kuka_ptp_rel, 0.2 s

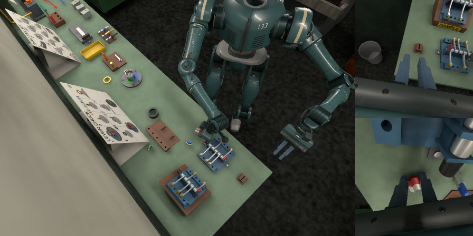R joints 77 1 -86 49 -114 103 -33, 554 -83 15, -6 -37 -93, 99 -16 0, 23. L joints 57 52 -42 95 -111 61 1, 619 255 179, 67 -38 -64, -50 -87 0, 16. Torso joints 434. Base. Camera 968 4 1062, -39 -20 -90, -32 94 -7

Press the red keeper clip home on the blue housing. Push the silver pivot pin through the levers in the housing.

R: PTP_REL {A1 0.04, A2 2.70, A3 1.64, A4 3.93, A5 1.00, A6 -0.75, A7 0.96}
R: GRIP(0.0)
L: PTP_REL {A1 0.02, A2 0.00, A3 -0.01, A4 0.10, A5 -0.06, A6 0.04, A7 0.10}
